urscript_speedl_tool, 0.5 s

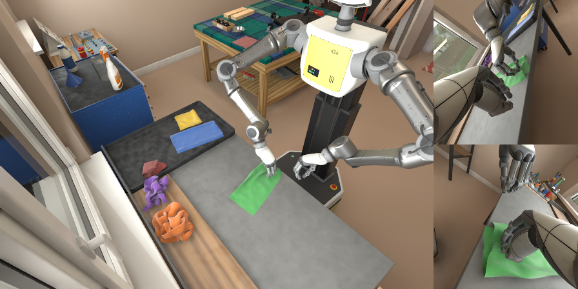R 196 1047 815, 0 100 0, 48 0 -88, 3, tips 19 47 128, 24 64 132, 6 70 133, -11 71 131. L 338 990 733, -22 95 -22, 96 17 -23, 6, tips 17 -39 134, 25 -61 136, 6 -62 135, -11 -62 131. Base. Camera 1061, -5 72 70, 100 7 0

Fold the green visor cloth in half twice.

speedl(in_tool([0.000, 0.000, 0.000, 0.00, 0.00, 0.00]), a=5) # right
rq_move(232) # right
set_thumb([-0.002, -0.032, 0.016]) # right
set_index([0.001, 0.011, 0.006]) # right
set_middle([0.000, 0.001, 0.005]) # right
set_ring([0.000, -0.011, 0.000]) # right
speedl(in_tool([0.000, 0.000, 0.000, 0.00, 0.00, 0.00]), a=5) # left
rq_move(240) # left
set_thumb([0.000, 0.000, 0.000]) # left
set_index([0.000, 0.000, 0.000]) # left
set_middle([0.000, 0.000, 0.000]) # left
set_ring([0.000, 0.000, 0.000]) # left
set_base([0.000, 0.000, 0.000])
